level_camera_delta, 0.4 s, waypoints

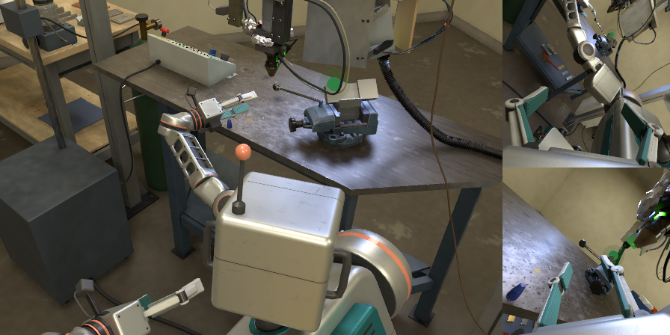R -2 773 1312, 82 1 57, 31 -85 -43, 62. L -143 780 583, 54 36 76, 74 -63 -23, 144. Camera 889, 1 62 78, 100 -1 0

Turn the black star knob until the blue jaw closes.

R576541443468524498500 L500500500
